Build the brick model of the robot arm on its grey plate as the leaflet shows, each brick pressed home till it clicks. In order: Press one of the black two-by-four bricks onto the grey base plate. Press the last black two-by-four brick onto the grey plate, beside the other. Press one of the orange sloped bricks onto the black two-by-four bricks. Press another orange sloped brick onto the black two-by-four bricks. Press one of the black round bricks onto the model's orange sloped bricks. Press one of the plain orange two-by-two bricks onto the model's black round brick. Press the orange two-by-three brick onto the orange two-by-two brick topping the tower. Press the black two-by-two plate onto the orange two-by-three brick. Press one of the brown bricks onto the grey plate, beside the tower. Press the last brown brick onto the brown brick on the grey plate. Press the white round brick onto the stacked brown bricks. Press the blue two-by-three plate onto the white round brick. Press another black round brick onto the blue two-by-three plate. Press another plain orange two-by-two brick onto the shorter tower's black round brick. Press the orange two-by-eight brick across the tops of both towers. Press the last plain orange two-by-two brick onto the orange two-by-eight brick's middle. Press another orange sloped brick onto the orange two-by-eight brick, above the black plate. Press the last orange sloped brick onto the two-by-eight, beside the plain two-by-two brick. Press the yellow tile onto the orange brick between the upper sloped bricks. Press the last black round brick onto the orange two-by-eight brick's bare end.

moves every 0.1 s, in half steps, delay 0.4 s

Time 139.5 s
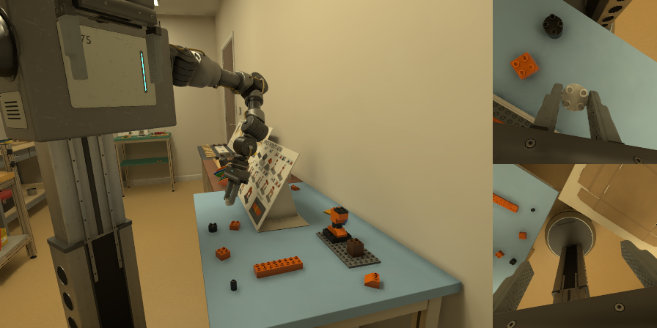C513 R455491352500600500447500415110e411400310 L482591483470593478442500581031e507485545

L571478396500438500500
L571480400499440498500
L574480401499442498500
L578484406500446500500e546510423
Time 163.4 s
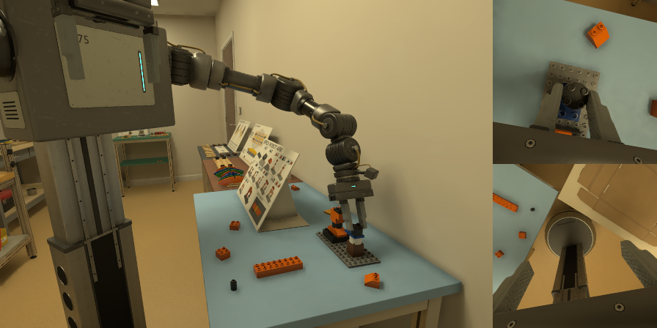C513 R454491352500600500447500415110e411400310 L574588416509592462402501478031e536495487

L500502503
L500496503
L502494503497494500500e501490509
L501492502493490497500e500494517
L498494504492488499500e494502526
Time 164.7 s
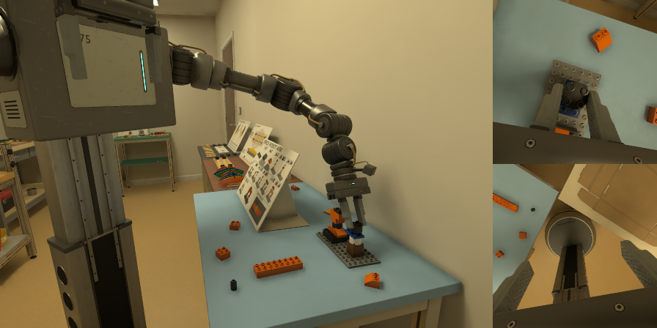C513 R455491352500600500447500415110e411400310 L574587418513590459405500470031e536495492

L499502498
L499502498498500504500
L499502498499500508500
hold
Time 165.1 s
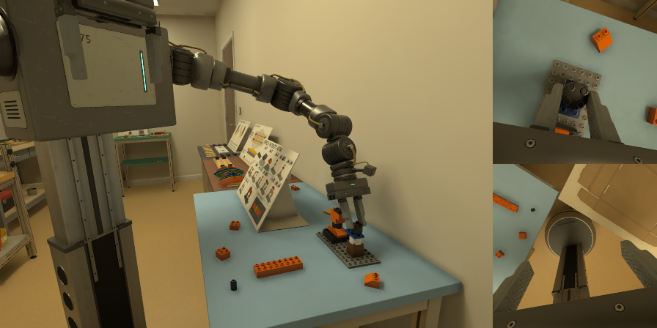C513 R455491352500600500447500415110e411400310 L574587418513590459405500469031e536495493

L499500498500500503500
L500502500
L500506500
L500510500
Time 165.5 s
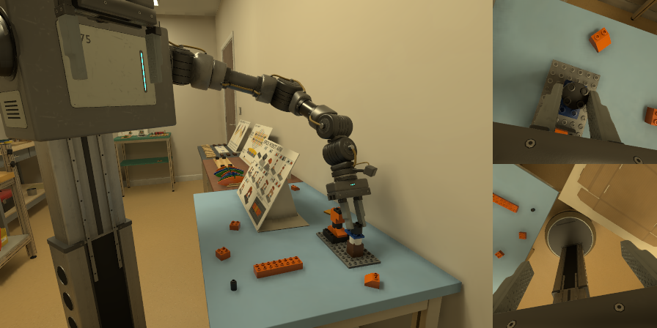C513 R455491352500600500447500415110e411400310 L574588417511590458405497469031e536495492

L498512501
L498514501
L498520501
hold
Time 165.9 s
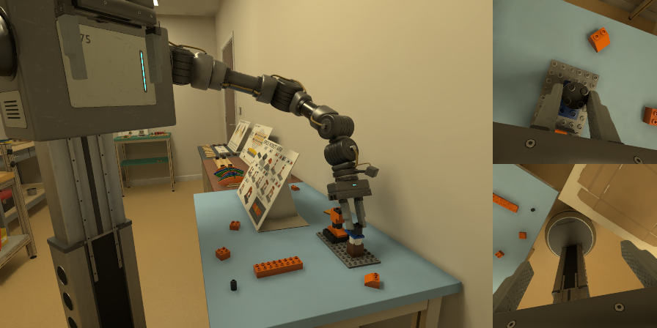C513 R455491352500600500447500415110e411400310 L574588417510590458405496469031e536496491

hold
L498510501
L498506501
L498502501
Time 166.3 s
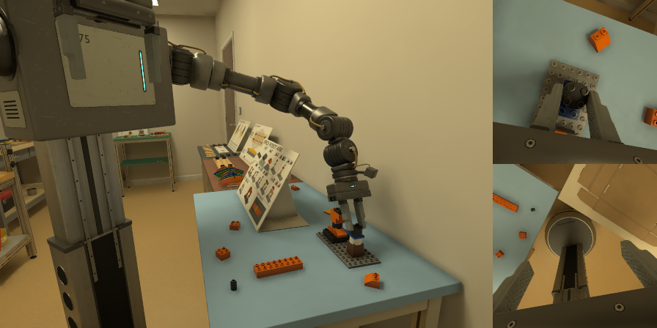C513 R455491352500600500447500415110e411400310 L574589417510590457405496469031e535496491

hold
L498500501
hold
hold
L500500500501500502513
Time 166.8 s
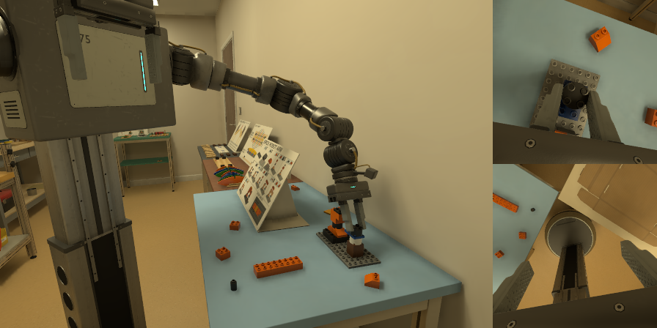C513 R455491352500600500447500415110e411400310 L574589417510590457405496469031e535496491

hold
hold
hold
hold
L500488500500500497500
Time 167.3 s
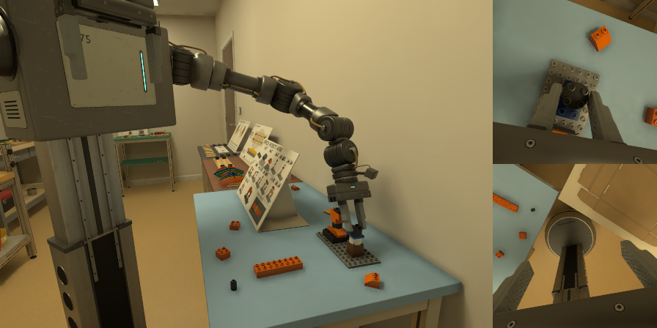C513 R455491352500600500447500415110e411400310 L574589417509590458405496469042e535496491

L500468500501500492508
L484452502504506492500
L456446504507514495500
L420462505510526500500
L393486505512536504500e502478513
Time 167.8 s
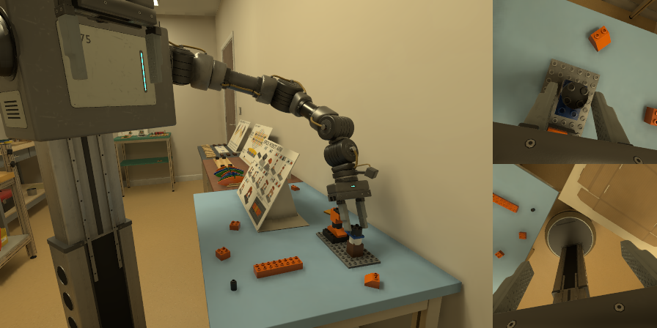C513 R455491352500600500447500415110e411400310 L574588417510590458405497469044e536496491

L376508505517544503500e505484494
L374516506518550502500
L374516506520554501500
L374514506522558499500
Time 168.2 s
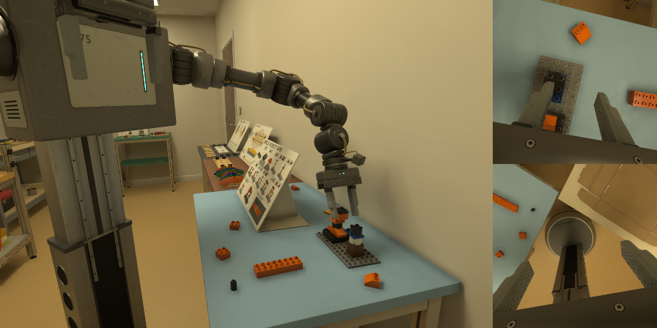C513 R455491352500600500447500415110e411400310 L563579418508592462402501481052e536490496

L374510506522558497500
L375508503520558493500
L376508505520556491500e507506417
L380510504519554492500e502510403
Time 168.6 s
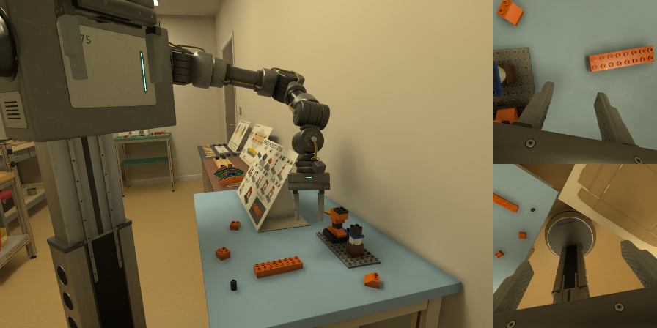C513 R455491352500600500447500415110e411400310 L538582419496596473401501516052e537488494

L379516505517552490500e496520390
L381524506515546490500e485536386
L390526507510536490500e476542390
L397528507507526495500e470532392
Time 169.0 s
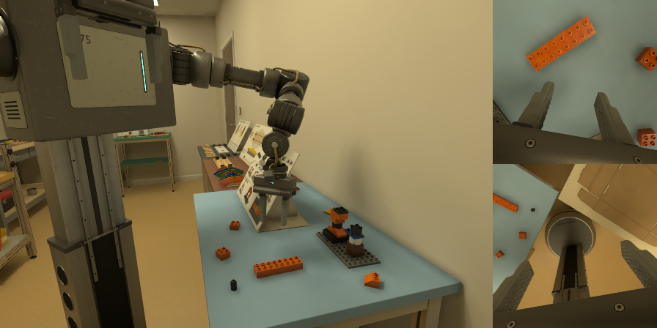C513 R455491352500600500447500415110e411400310 L513584420494599489415501552052e538490481

L417524507503514498500e471518408
L443518506
L465512503
L482508503
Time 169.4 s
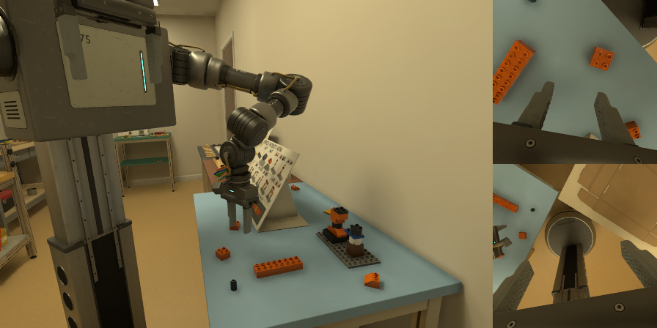C513 R455491352500600500447500415110e411400310 L490588421499600499434501575052e536496459

L492504503
hold
L499500498
hold
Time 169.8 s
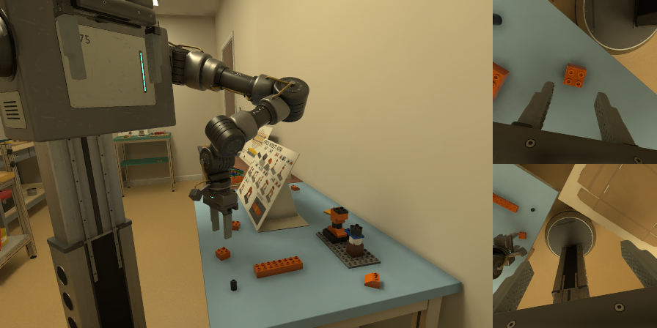C513 R455491352500600500447500415110e411400310 L480592422500600500437500578052e531500446

hold
L502524499500502500500
L503548498500504500500
L504562499
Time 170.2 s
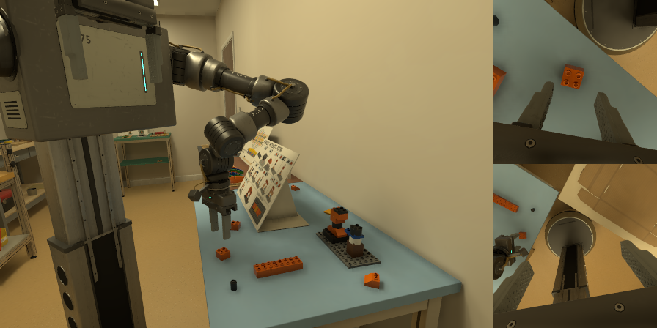C513 R455491352500600500447500415110e411400310 L479592422500600500437500578052e531501445

L504558499500502500500
L503546500
L500532500
L498518501
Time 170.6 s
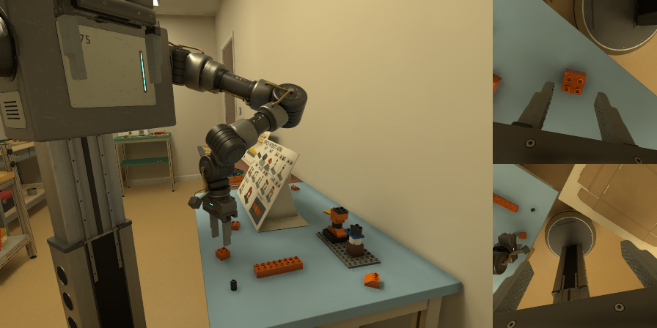C513 R455491352500600500447500415110e411400310 L479598421500600500438500579052e530504447

L499510498
hold
hold
hold
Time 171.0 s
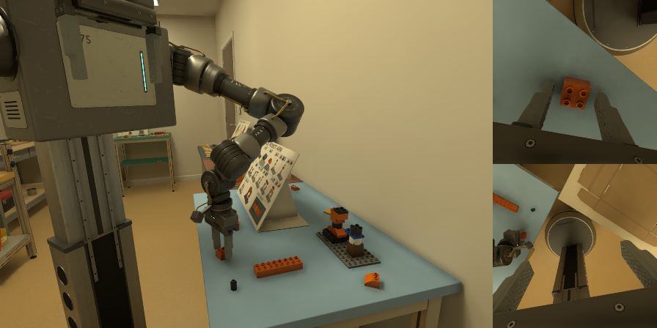C513 R455491352500600500447500415110e411400310 L480607421500600500439500579052e528511450

L500500500500500500468
hold
hold
hold
hold
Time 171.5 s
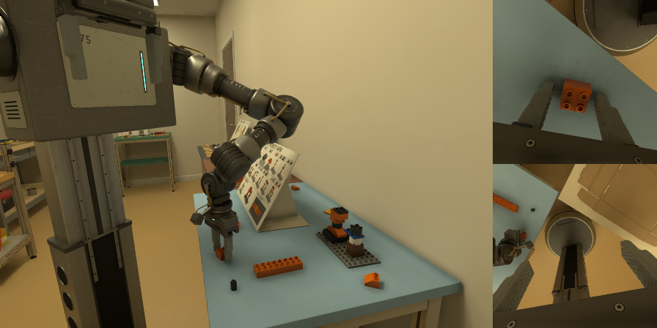C513 R455491352500600500447500415110e411400310 L479608421500600500439500579052e528512450

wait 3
L500484500
L501470502
L511454502e515460490
L528448502500502500500
L564452504502506499500
